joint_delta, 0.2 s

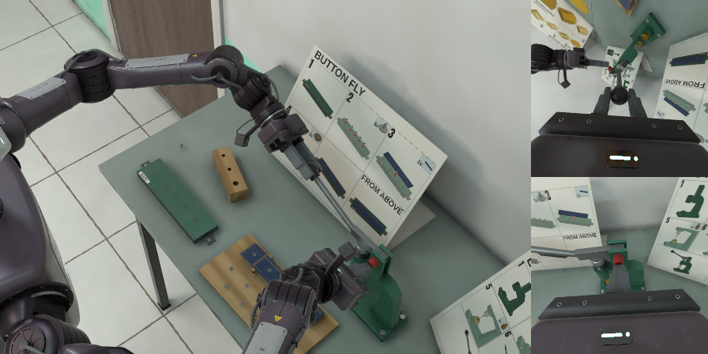R joints 110 62 -123 110 -25 -26 -64, 642 -240 203, 81 14 -57, 17 -99 0, 0. L joints 72 30 -64 69 -49 28 88, 651 -19 258, 17 -92 -36, 75 36 -55, 30. Torso joints 712. Base. Camera 165 -725 1388, 28 52 -80, 88 -47 0

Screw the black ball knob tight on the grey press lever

R499498500498502501500501 L502498499497500500500494 B500500500
